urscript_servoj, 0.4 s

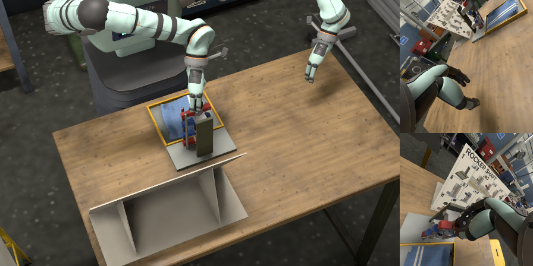R joints 139 24 -106 93 129 -97 151, 475 43 200, -1 -1 -100, 84 -54 0, 27, tips 16 18 104, 18 59 106, 3 58 105. L joints 67 110 -77 98 158 -58 -51, 433 460 103, 0 0 -100, -64 77 0, 40, tips 13 -13 104, 18 -65 105, 3 -66 105. Torso joints 221. Base. Camera 1533 -394 1549, -56 24 -79, 40 92 -1
servoj([2.4238, 0.4203, -1.8534, 1.6170, 2.2466, -1.6898, 2.6325]) # right
rq_move(168) # right
set_thumb([0.016, 0.018, 0.104]) # right
set_index([0.018, 0.059, 0.106]) # right
set_middle([0.003, 0.058, 0.105]) # right
servoj([1.1727, 1.9173, -1.3380, 1.7153, 2.7513, -1.0049, -0.8844]) # left
rq_move(127) # left
set_thumb([0.013, -0.013, 0.104]) # left
set_index([0.018, -0.065, 0.105]) # left
set_middle([0.003, -0.066, 0.105]) # left
set_torso([0.221])
set_base([0.000, 0.000, 0.0000])

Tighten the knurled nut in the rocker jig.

servoj([2.1500, 0.7037, -1.5780, 1.8691, 1.7545, -1.3887, 1.8669]) # right
rq_move(143) # right
set_thumb([0.015, 0.015, 0.104]) # right
set_index([0.018, 0.062, 0.106]) # right
set_middle([0.003, 0.063, 0.105]) # right
servoj([1.1720, 1.9160, -1.3387, 1.7120, 2.7534, -1.0062, -0.8868]) # left
set_thumb([0.013, -0.012, 0.104]) # left
set_base([0.000, 0.000, 0.0002])
